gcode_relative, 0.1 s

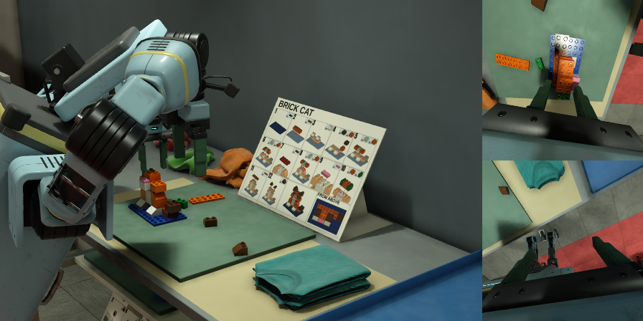R 316 -294 1140, 0 0 -100, 0 -100 0, 110. L 405 280 942, 0 -1 -100, -100 -7 0, 44. Base. Camera -134 -1663 1613, 36 88 -31, 92 -38 -1

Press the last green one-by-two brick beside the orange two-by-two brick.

T2 G91 G1 X14.3 Y-0.5 Z3.5 A-0.2 B-0.1 C-9.1 S43.6
M100 (base) -0.3 0.1 0.0
